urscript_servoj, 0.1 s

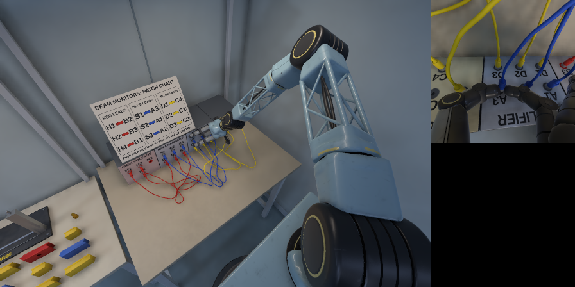R joints 51 75 29 94 -16 -13 -118, 811 -289 104, 64 7 -77, 3 99 12, 6, tips 0 -18 158, 30 126 156, 0 11 160, -30 128 153. Torso joints 817. Camera 142 217 952, 51 -42 -75, -64 -77 0
servoj([0.8815, 1.3026, 0.5116, 1.6488, -0.2853, -0.2183, -2.0563])
rq_move(245)
set_thumb([0.000, -0.018, 0.158])
set_index([0.030, 0.126, 0.156])
set_middle([0.000, 0.011, 0.160])
set_ring([-0.030, 0.128, 0.153])
set_torso([0.817])

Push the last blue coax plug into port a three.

servoj([0.8525, 1.2932, 0.4913, 1.6420, -0.2462, -0.2256, -2.0373])
rq_move(255)
set_thumb([0.000, -0.003, 0.149])
set_index([0.030, 0.126, 0.155])
set_middle([0.000, -0.013, 0.143])
set_ring([-0.030, 0.126, 0.155])
